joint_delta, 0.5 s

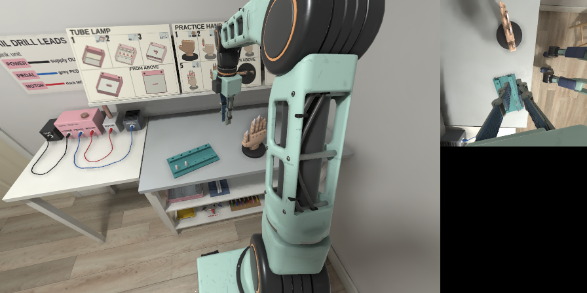R joints 9 23 13 87 -6 71 -105, 541 -1 253, 0 -1 -100, -94 -33 0, 17. Torso joints 305. Camera -1 121 662, 68 -12 -72, -18 -98 0

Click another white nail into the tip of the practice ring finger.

R400527523573482404636500
